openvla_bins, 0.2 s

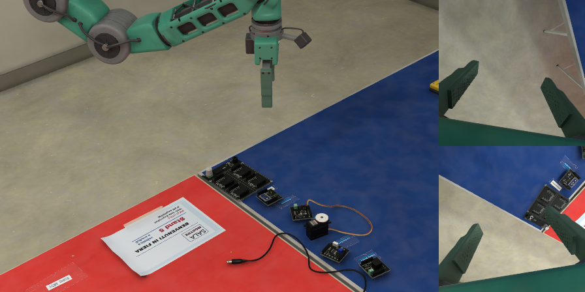R 108 -128 1614, 6 82 57, -10 57 -81, 104. L 99 -319 1859, 6 82 57, -10 57 -81, 104. Base. Camera 1748, -6 -82 -57

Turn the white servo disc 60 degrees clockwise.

129 136 133 128 128 128 255 129 136 133 128 128 128 255 128 128 128
